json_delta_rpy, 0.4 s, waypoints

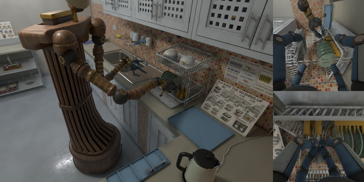R 834 222 136, 58 62 -53, -26 76 60, 14, tips 0 -16 179, 16 0 178, 0 17 179, -16 0 178. L 472 405 210, 84 -54 -10, -44 -56 -70, 129, tips 0 74 179, 74 0 179, 0 -75 179, -74 0 179. Base. Camera 799 -1179 980, -20 82 -54, 97 24 0

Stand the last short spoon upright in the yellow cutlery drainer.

{"right": {"position": {"x": 2.9, "y": 2.6, "z": -0.3}, "grip": 0.00, "thumb": {"thumb_x": 0.0, "thumb_y": 9.0, "thumb_z": -4.4}, "index": {"index_x": -12.9, "index_y": 0.0, "index_z": -6.3}, "middle": {"middle_x": 0.0, "middle_y": -12.7, "middle_z": -6.5}, "ring": {"ring_x": 12.2, "ring_y": 0.0, "ring_z": -5.9}}, "left": {"position": {"x": 0.0, "y": -0.1, "z": 0.0}, "rotation": {"roll": 0.1, "pitch": 0.0, "yaw": 0.0}, "grip": 0.67, "thumb": {"thumb_x": 0.0, "thumb_y": 0.3, "thumb_z": 0.0}, "index": {"index_x": 0.7, "index_y": 0.0, "index_z": 0.0}, "middle": {"middle_x": 0.0, "middle_y": -0.4, "middle_z": 0.0}, "ring": {"ring_x": -0.7, "ring_y": 0.0, "ring_z": 0.0}}, "base": {"forward": 0.0, "left": -0.1, "turn_left": 0.0}}
